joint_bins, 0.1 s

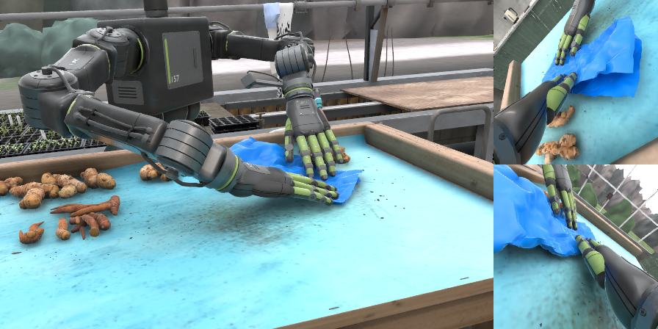R joints 68 63 -77 64 134 -56 -69, 551 -378 863, 9 25 -96, 63 74 25, 30, tips 56 104 74, 27 142 98, 4 155 100, -17 146 96, -40 123 85. L joints 84 -4 -87 68 69 -60 26, 511 -177 897, -4 6 -100, -65 76 7, 31, tips 54 -102 77, 26 -142 99, 4 -155 100, -17 -143 100, -39 -123 85. Torso joints 376. Camera 843 -971 1181, -48 82 -31, 87 49 -5

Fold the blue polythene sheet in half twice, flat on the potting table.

128 128 128 128 128 128 128 76 128 128 128 128 128 128 128 128 128 128 128 128 128 128 128 128 128 128 128 128 128 128 81 128 128 128 128 128 128 128 128 128 128 128 128 128 128 128 128
